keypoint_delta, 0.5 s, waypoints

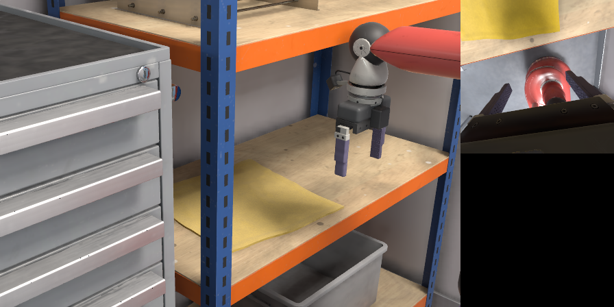R 253 483 1139, 0 100 0, 69 0 73, 110. Camera 1173, 1 38 92, 100 -2 0

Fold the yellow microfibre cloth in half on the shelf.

R495568497500501501497501504
